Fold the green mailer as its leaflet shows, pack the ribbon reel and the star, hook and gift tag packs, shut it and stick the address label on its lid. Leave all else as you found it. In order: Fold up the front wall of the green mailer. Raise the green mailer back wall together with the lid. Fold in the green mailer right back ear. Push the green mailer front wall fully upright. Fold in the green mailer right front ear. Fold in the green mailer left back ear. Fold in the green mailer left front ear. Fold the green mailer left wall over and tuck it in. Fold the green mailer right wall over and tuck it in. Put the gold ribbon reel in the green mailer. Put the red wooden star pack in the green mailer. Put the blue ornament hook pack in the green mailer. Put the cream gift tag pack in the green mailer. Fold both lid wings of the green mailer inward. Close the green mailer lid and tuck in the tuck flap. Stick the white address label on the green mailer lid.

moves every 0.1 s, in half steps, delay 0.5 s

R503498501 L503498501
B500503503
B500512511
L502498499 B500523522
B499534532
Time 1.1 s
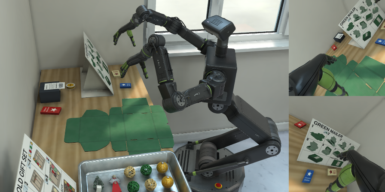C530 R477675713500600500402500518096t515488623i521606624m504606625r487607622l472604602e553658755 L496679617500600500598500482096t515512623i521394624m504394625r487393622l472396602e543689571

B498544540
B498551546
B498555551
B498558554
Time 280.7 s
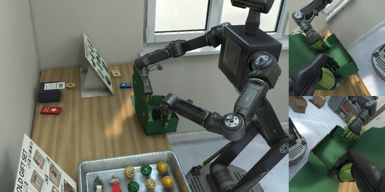C530 R512729633496600500526501403000t516538624i521551625m504550625r488547621l473550608e557680709 L533729584500600501526501404026t515472624i521432625m504431625r487432622l472432609e596680512

L502500499
hold
L502502499
hold
hold
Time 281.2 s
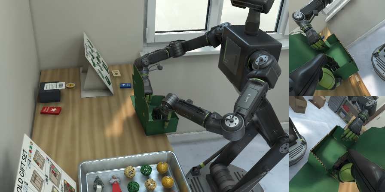C530 R512729633496600500526501403000t516538624i521551625m504550625r488547621l473550608e557680709 L533729584500600501526501404025t516472623i521433625m504432625r487434621l472434609e596680512

L502502499
L504504498
hold
L504504498t501494499i499505499m500502500
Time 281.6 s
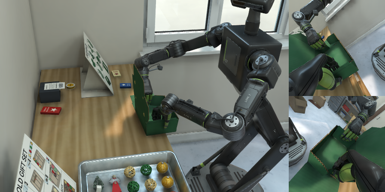C530 R512729634496600500526501403000t516538624i521551625m504550625r488547621l473550608e557680709 L533729583499600502526502404024t516471623i521433625m504432625r487434621l472434609e596680512

L503504496
hold
L503506496l500501500
hold
L503506496
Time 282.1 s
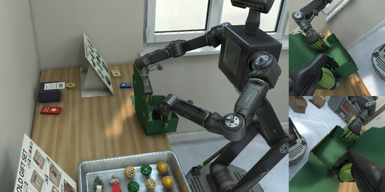C530 R512729634496600500526501403000t516538624i521551625m504550625r488547621l473550608e557680709 L533730583499600502526502404023t515470623i521433625m504432624r487434621l472434609e596680512

L503506496
hold
L503506496
L504506496
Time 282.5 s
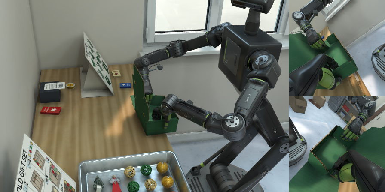C530 R512729634496600500526501403000t516538624i521551625m504550625r488547621l473550608e557680709 L533730583499600502526502404022t516469623i521433625m504433625r487434621l472434609e596680512

hold
hold
Lt500495499i500505499m500502499r500501500
hold
Lm500502500
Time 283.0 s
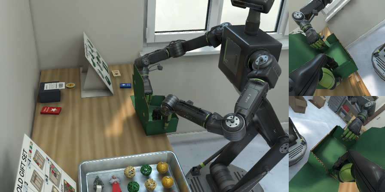C530 R512729634496600500526501403000t516538624i521551625m504550625r488547621l473550608e557680709 L534730583499600502526502404021t516469623i521433625m504433625r487434621l472435609e596680512

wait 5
Lt501489497i500509498m500504499r500502500
Lt502479493i500514496m500506498r501503499
Lt502476491i499515495m500507497r501504499
Lt502476491i499515495m500507497l500501500
Li499516495m501508498l500502500
Lr500503499
hold
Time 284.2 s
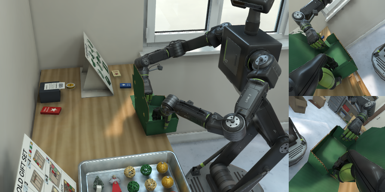C530 R512729634496600500526501403000t516538624i521551625m504550625r488547621l473550608e557680709 L534730583499600502526502404020t515469623i521434625m504433625r487434621l472435609e597680512

Lt503478491r500503499
hold
hold
hold
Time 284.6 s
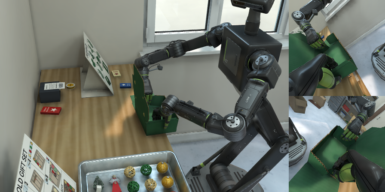C530 R512729634496600500526501403000t516538624i521551625m504550625r488547621l473550608e557680709 L534730583499600502526502404016t515466623i520436624m504435624r488435621l472436609e597680512

hold
Rt500516494i499488494m500498499r500498499
Rt500502500i500499500m500499500r500499500
R503498501t500498500i500502500m500502500r500502500l500502500
Rt499497500i500504500m500504500r500505500l500504500
Rt499492499i500512500m500509498r499516502l499512501
Rt499484499i499519500m500515500r500520501l499516501
Rt499487500i499514501m500515501r500514500
Rt500493500m500511501r500509499l500509500
Rl500507500
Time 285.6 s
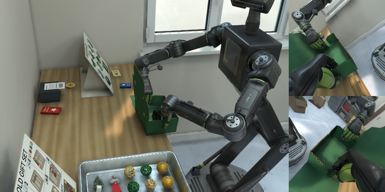C530 R512729634496600500526501403000t516536625i522552625m504550625r488548621l473550608e557680709 L534730583499600502526502404015t515466623i521436625m505435625r488436621l472437609e597680512

hold
R499498503
R499498507
R499496507
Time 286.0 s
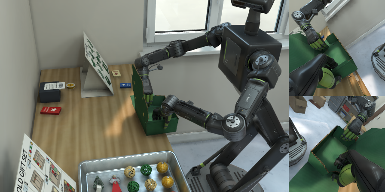C530 R512729634496600500526501403029t515523624i521568625m504564625r488566622l473565609e557680709 L534730583499600502526502404015t515466623i521436625m505435625r488436621l472437609e597680512

Rt500502500
R501498502
hold
hold
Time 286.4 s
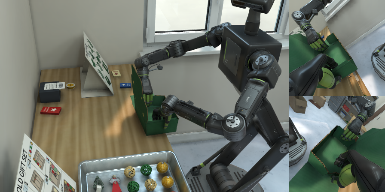C530 R512729634496600500526501403033t515522624i521569626m504570625r487570621l473572609e557680709 L534730583499600502526502404015t515466623i521436625m505435625r488436621l472437609e597680512

R501498506
R500498513499500498500
R501498520500500496500
R505496522501500493500
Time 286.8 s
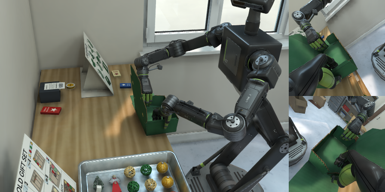C530 R512729635496600500526501403032t515523624i521569626m504570625r487570621l473572609e557680710 L534730583499600502526502404015t515466623i521436625m505435625r488436621l472437609e597680512

R513494518500502496500 Lt503479492m500507497
R521496512498502501500
R527498509499502503500
R529496508499504503500
